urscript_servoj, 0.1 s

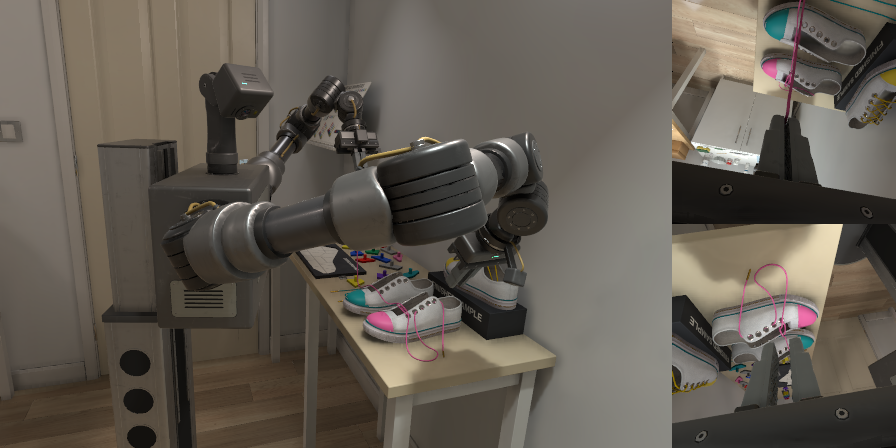R joints 116 37 -104 93 -65 50 47, 516 -167 214, -23 54 -81, -92 -38 0, 12. L joints 142 59 -91 125 -68 47 -74, 376 235 355, 14 -53 -83, 96 27 0, 2. Torso joints 609. Base. Camera 228 -906 507, 7 97 -25, 100 -6 4
servoj([2.0283, 0.6425, -1.8100, 1.6178, -1.1271, 0.8641, 0.8186]) # right
rq_move(226) # right
servoj([2.4838, 1.0364, -1.5845, 2.1837, -1.1837, 0.8262, -1.2842]) # left
rq_move(249) # left
set_torso([0.609])
set_base([0.000, 0.000, 0.0000])

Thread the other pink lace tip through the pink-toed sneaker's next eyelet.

servoj([2.0284, 0.6423, -1.8110, 1.6157, -1.1274, 0.8658, 0.8167]) # right
servoj([2.3842, 0.8338, -1.6396, 2.2494, -1.2114, 0.6772, -1.1847]) # left
rq_move(255) # left
set_base([0.000, 0.000, 0.0002])
